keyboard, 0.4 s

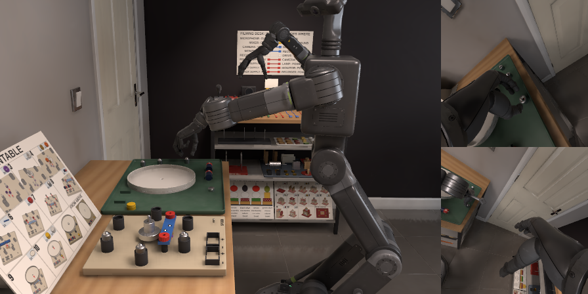R 149 171 1713, 0 100 0, -97 0 24, 96, tips 15 -12 123, 21 106 124, 4 106 125, -13 107 122, -28 104 102. L -138 472 1514, 0 100 0, 100 0 0, 30, tips 15 -25 125, 24 -69 125, 7 -70 125, -10 -41 66, -21 -39 59. Base. Camera 524, 0 28 96, 100 -1 0

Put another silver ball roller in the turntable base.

L> a1 f2 w1 x1
